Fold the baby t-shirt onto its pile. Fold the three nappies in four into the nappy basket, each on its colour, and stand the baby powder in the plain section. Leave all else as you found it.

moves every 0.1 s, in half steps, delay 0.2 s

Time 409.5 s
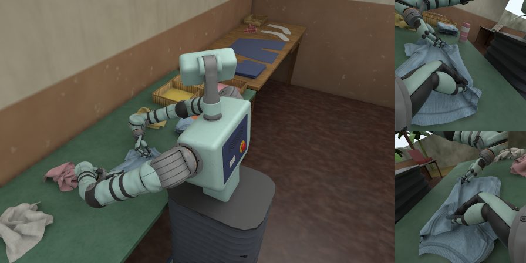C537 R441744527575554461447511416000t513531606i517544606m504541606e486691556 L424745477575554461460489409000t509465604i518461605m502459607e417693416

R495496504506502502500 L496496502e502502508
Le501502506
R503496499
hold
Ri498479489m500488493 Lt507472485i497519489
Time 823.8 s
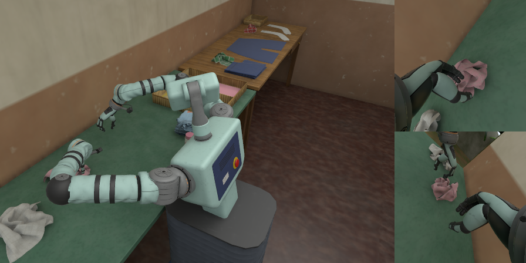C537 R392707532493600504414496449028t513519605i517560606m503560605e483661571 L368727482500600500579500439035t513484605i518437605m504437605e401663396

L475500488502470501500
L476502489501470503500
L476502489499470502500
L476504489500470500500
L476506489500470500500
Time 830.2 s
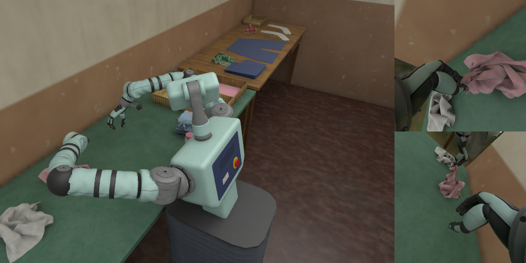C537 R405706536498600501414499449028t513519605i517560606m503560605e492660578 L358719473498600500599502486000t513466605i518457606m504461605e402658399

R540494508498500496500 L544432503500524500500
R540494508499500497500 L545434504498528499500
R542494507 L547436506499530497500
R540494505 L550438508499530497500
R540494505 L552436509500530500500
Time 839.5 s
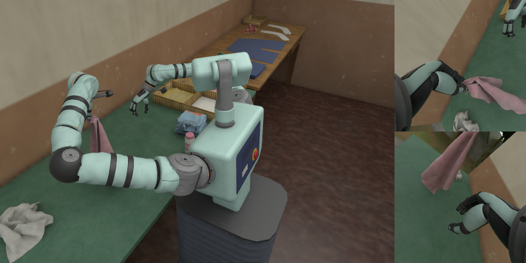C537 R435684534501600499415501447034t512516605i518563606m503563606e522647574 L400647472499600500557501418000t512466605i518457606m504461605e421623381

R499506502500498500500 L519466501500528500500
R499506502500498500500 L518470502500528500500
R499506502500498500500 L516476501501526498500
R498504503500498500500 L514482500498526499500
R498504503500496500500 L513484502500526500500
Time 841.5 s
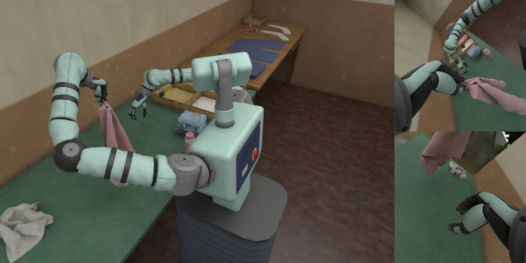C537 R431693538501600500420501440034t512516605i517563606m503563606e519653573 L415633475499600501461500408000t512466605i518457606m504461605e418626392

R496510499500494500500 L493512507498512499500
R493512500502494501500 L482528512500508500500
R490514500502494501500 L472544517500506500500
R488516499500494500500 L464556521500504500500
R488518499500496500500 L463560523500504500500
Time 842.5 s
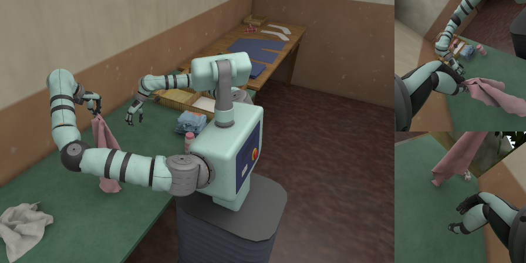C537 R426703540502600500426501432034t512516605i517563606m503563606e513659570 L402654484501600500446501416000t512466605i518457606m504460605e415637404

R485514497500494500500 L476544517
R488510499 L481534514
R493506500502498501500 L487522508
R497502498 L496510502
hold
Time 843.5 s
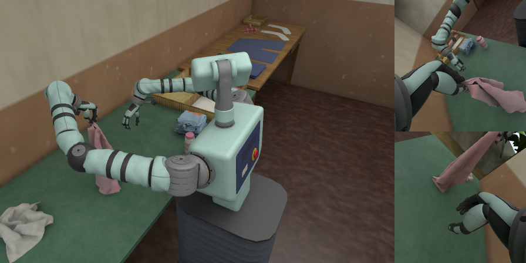C537 R421707539501600500430501429034t512516605i517563606m503563606e508663566 L395667489500600500446500416000t512466605i518457606m504460605e415645412

R503496499
hold
hold
hold
hold
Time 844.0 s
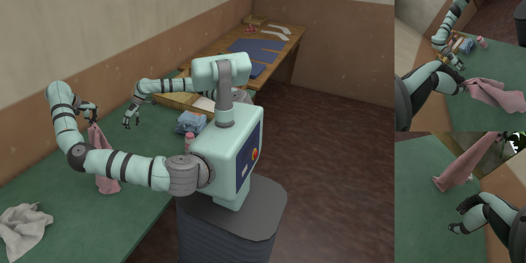C537 R421707540501600500430500429034t512516605i517563606m503563606e508663567 L395667489500600500446500416000t512466605i518457606m504460605e415645412

hold
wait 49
L502498497
R502498494 L502506487500496500500
R501498491500498500500 L501514474500492500500
R502498487 L499524458502488501500
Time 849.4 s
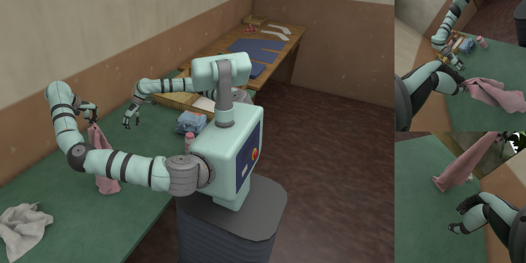C537 R421707540501600500430500429034t512516605i517563606m503563606e508663567 L395668489500600500446500416000t512466605i518457606m504460605e415645411

R501498484500498500500 L499532448500484500500
R501500484500496500500 L498536446500484500500e498520436
R501500484 L497536447500484500500
R501500484500496500500 L498536450500484500500
R500502483 L497536452501486498500
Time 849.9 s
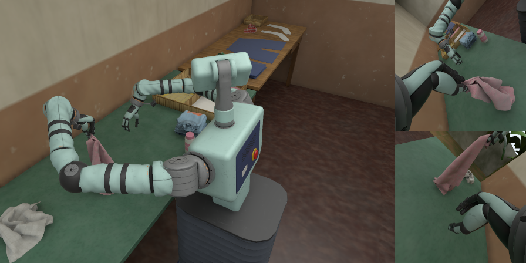C537 R421708536501600500432501427034t512516605i517563606m503563606e508664566 L394676477499600501458500409000t512466605i518457606m504460605e414650396

R498502482500496500500 L494536452501488498500
R496502481500496500500 L495536451498488499500
R496502481500496500500 L497536452498488499500
R496502481500496500500 L494536452500486500500
R496504481502496501500 L494534455500486500500
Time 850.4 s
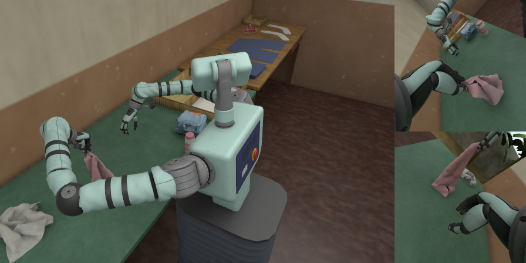C537 R420709531501600500434501425034t512516605i517563606m503563606e505665564 L392687464500600501470500405000t512466605i518457606m504461605e416656380

R496504481502496501500 L494534455500488500500
R499506480500496500500 L493538454500492500500
R499506480500496500500 L491542453498494499500
R499506480500496500500 L491542453498494499500
R499506480499496502500 L491538453500494500500
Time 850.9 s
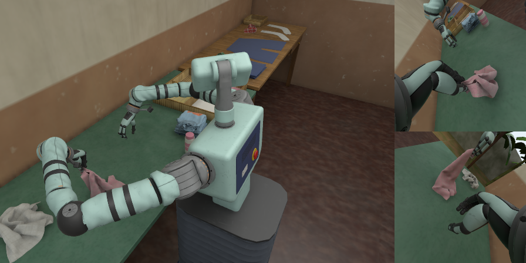C537 R419711526501600500437501422034t512516605i517563606m503563606e503666562 L390698451500600501480501402000t512466605i518457606m504461605e421660368

R499506477499496502500 L493538454500494500500
R497506479500496500500 L493538454499494502500
R497506479500494500500 L493540457499494502500
R496506478500494500500 L493540457
R497506479500496500500 L493540457500498500500
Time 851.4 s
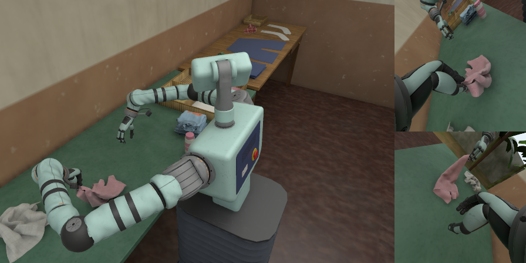C537 R417714520501600500441501420034t512516605i517563606m503563606e500668560 L387710438499600501486500401000t512466605i518457606m504461605e426664359

R499506477500494500500 L493540457
R500506476500494500500 L493538457
R500506476499494502500 L493538457
R498508474499494502500 L492540458
R497508476500496500500 L494542459
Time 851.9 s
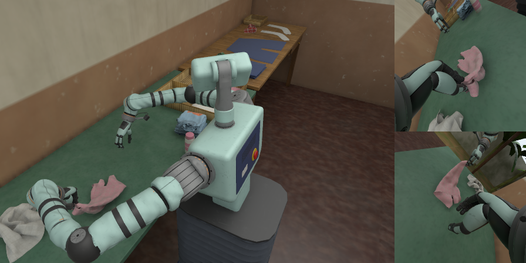C537 R416716514501600500445501416034t512516605i517563606m503563606e497670556 L384722426500600501487501401000t512466605i518457606m504461605e431668353

R496508473500494500500 L494544462499502502500
R496510473500492500500 L494544462499504502500
R495512472500492500500 L491546460498504499500
R495512472500494500500e483502479 L489544463498506499500
R497510479502494501500 L492532473
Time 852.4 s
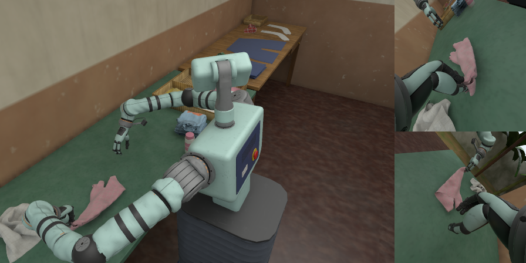C537 R414720506501600500451501413034t512516605i517563606m503563606e493672552 L382735415500600501485501401000t512466605i518457606m504461605e434673351

R500504486 L494520484499502502500
R503500492499498502500 L498508492
hold
hold
hold
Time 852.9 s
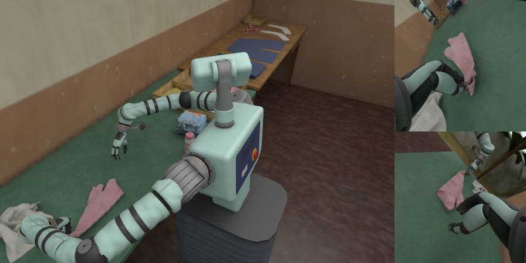C537 R413722502501600500454501411034t512516605i517563606m503563606e490673548 L379742409500600500483500401000t512466605i518457606m504461605e434678354

hold
hold
L503496502
R503496502
L503494502
R503498502
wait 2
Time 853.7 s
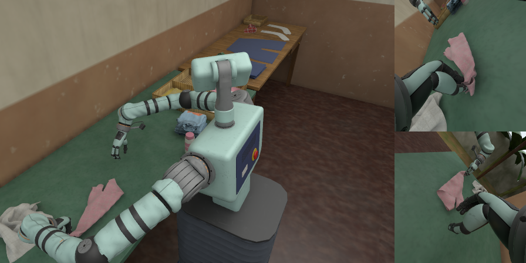C537 R413722502501600500454501411034t512516605i517563606m503563606e490673548 L379742409500600500483500401000t512466605i518457606m504461605e434678353

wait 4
L501514498502502501500
L501528496
L502520497
hold
L503496499
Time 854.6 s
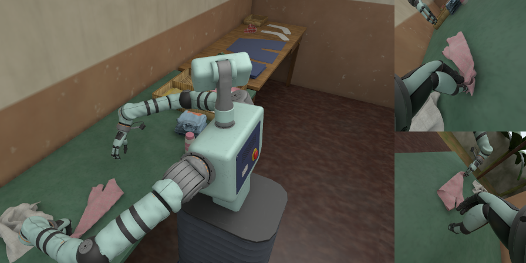C537 R413722502501600500454501411034t512516605i517563606m503563606e490673548 L379746409500600501482501402000t512466605i518457606m504461605e434680355

hold
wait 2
Lt504472485i497520490m501508495
Lt503485493i498509496m500499499
Lt501506499i499491500m500487501
Lt501519500i499483500m501477501
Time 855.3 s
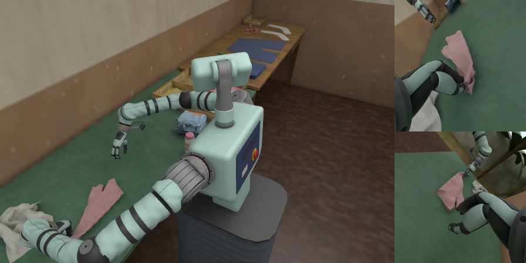C537 R413722502501600500454501411034t512516605i517563606m503563606e490673548 L379747409500600501482501402000t512466605i518457606m502461605e434680355

Lt501521500i500480499m501479501
Lt501518500i500483498m501483499
Lt500507500i500493499m501494499
hold
hold
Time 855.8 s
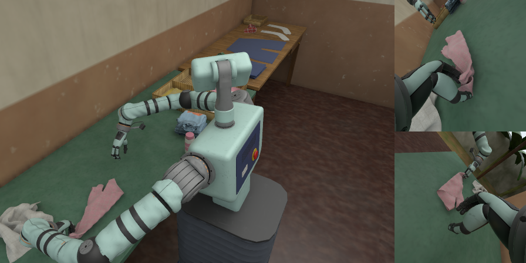C537 R413722502501600500454501411034t512516605i517563606m503563606e490673548 L379747409500600501482501402036t513485604i517436605m504437605e434680355

Lt500499500
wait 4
L502486497500498500500
L500476493e496482495
L498466489
L495458489
L496456492
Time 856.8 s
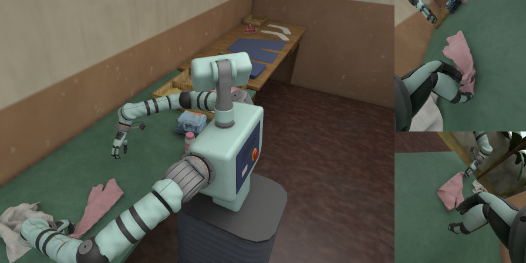C537 R413722502501600500454501411034t512516605i517563606m503563606e490673548 L379744408500600501483501401036t513485604i517436605m504436605e434678354

L496456492
L495456494
L495458494
L498466496
L501476498
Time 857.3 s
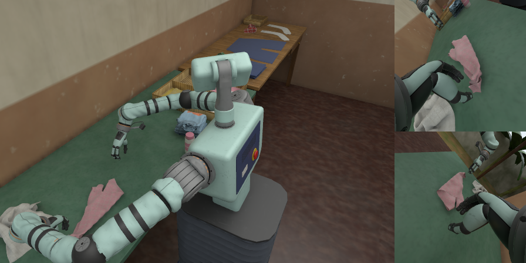C537 R413722502501600500454501411034t512516605i517563606m503563606e490673548 L377734405499600501483501401036t513485604i517436605m504436605e434672351

L502486501
hold
hold
hold
hold
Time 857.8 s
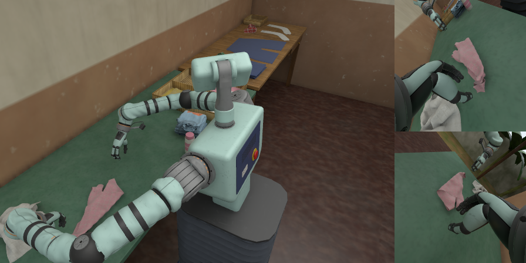C537 R413722502501600500454501411034t512516605i517563606m503563606e490673548 L376729405500600501483501401036t513485604i517436605m504436605e433670351

L505496503 B500501500
L507496505 B500503500
L505496506 B500504500
L507496507 B500505500
L511496512 B500506500
L511496515 B501508500
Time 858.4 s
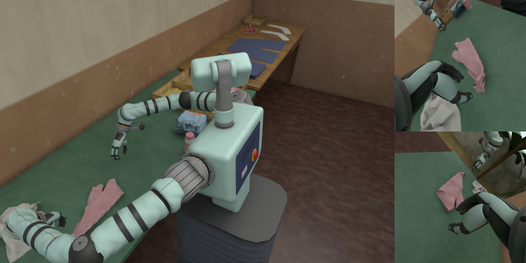C537 R413722501501600500454501411034t512516605i517563606m503563606e490673548 L376729405500600501483501401036t513485604i517436605m504436605e433670350

L511496515 B501509500
L512498518 B501510500
L515498520 B501511500
L517496521 B500512500
L517496521 B500512500
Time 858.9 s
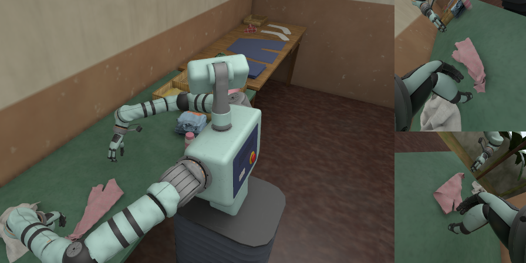C537 R410722497501600500454501411034t512516605i517563606m503563606e488673544 L376729405500600501483501401036t513485604i517436605m504436605e431670346

L519494522 B501513500
L519496525 B501514500
L518498527 B501515500
L518496527500500500500 B501516500
L520496528 B501516500
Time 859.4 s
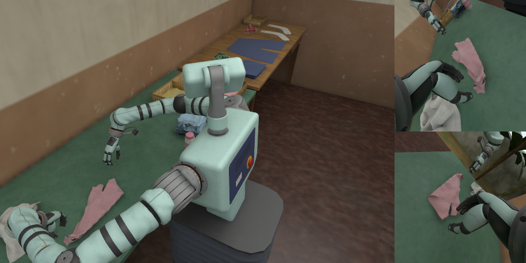C537 R406722491501600500454501411034t512516605i517563606m503563606e484673538 L377729405500600501483501402036t513485604i517436605m504436605e427670340

L521496529 B501516500
L523496530 B501517500
L521496529 B501517500
L520496528 B501516500
L521496529 B501516500
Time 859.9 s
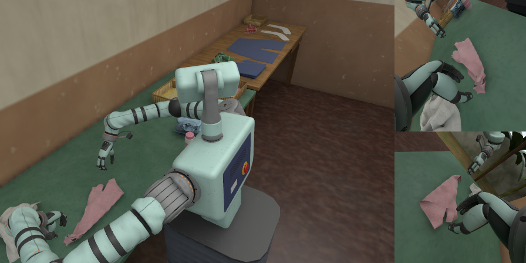C537 R402722483501600500454501411034t512516605i517563606m503563606e479673530 L377729405500600500483500401036t513485604i517436605m504436605e422671333

L520496531e490500510 B501517500
L520496531 B502517500
L518496527 B502516500
L518496527 B501515500
L521496526 B500514500
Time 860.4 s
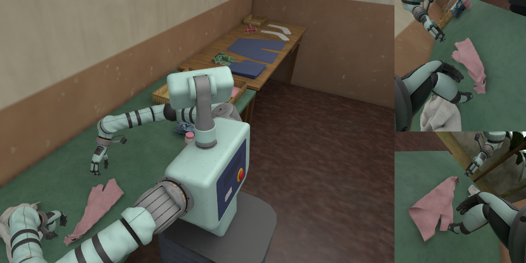C537 R397722475501600500454501411034t512516605i517563606m503563606e474673523 L376729406500600501483500401036t513485604i517436605m504436605e415671327

L522496525 B501514500
L519496522 B501514500
L514498522 B501513500
L513496521 B501511500
L514496519 B501510500
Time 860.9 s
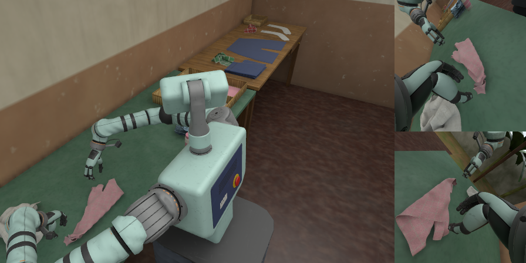C537 R393722469501600500454501411034t512516605i517563606m503563606e470673516 L377729406500600501483500401036t513485604i517436605m504436605e410672323

L516496518 B500510500
L513496516 B500509500
L509496511 B501507500
L509496511 B501506500
L508496510 B500505500
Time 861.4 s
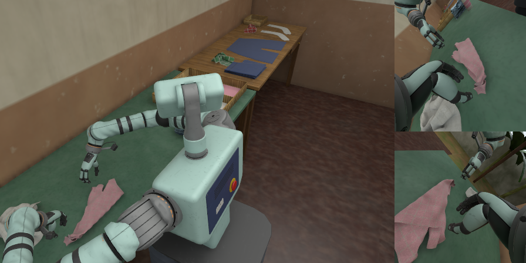C537 R390722464501600500454501411034t512516605i517563606m503563606e467673511 L377729406500600501483501401036t513485604i517436605m504436605e406673320

L507496507 B500503500
L507496505 B500502500
hold
hold
hold
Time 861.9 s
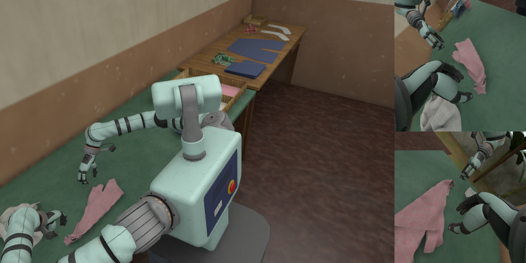C537 R389722462501600500454501411034t512516605i517563606m503563606e466673509 L377729406500600501483501401036t513485604i517436605m504436605e404674319

R503498499500496500500t500501500i500498500m500499500 L502498501500494500500t500499500m499499500
R503500499500494500500 L502498501500486500500t500494499i500503500m500501500
R504502498500490500500 L503498499500478500500t500499500i500501500
R504504498500486500500m500499500 L504500501500472500500t500495499i500502500m500501500
R504506498499486502500 L503502499500470500500t500490498i500506499m500504499
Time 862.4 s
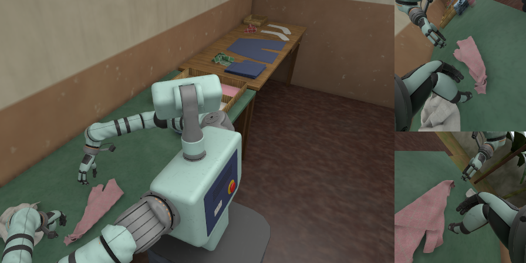C537 R389723462501600500457501410033t513516605i517561606m503562605e465673509 L376729406500600501490501400033t513482604i517437605m504436605e404673319

R504506498499486502500 L504502501500470500500t500502501i500500501m500501501
R504506498500486500500 L503502502499470502500
R502508497500486500500 L502502501499470502500
R505508496500486500500 L502502501502470501500
R505508496502486501500 L503504502502470501500t500501500
